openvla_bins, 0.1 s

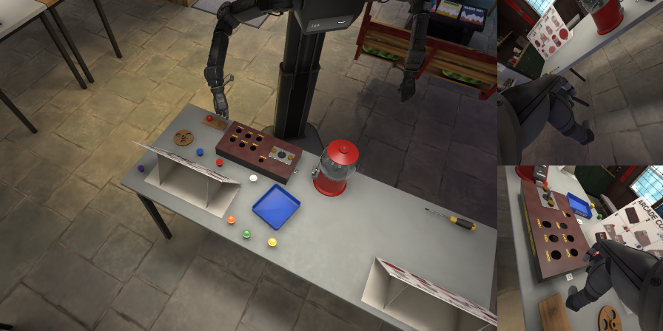R -110 -252 1523, 8 48 87, 22 84 -49, 35, tips 13 7 93, 13 72 93, 5 37 62, -9 34 56, -18 33 50. L 746 -330 1559, 0 53 85, 15 -84 53, 33, tips 13 -8 92, 13 -70 93, 5 -37 62, -8 -34 55, -18 -33 50. Base. Camera 2090, 0 -54 -84

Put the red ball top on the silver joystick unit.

115 120 136 126 125 127 110 128 128 128 128 128 128 128 128 128 128 128 128 128 128 128 128 128 128 128 128 128 105 128 128 128 128 128 128 128 128 128 128 128 128 128 128 128 128 128 128
